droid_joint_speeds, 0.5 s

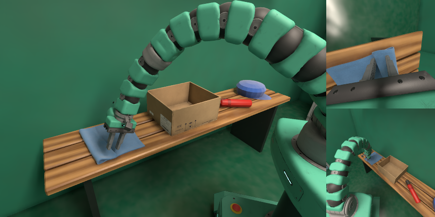R joints 3 21 5 19 28 12 6, 715 -13 54, 27 30 -91, 60 69 41, 28. Torso joints 32. Camera 390 493 542, 21 -85 -48, -97 -25 1

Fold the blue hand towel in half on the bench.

[0.28, 0.07, -0.37, -0.27, -0.64, 0.30, 1.02, 0.75, -0.001]
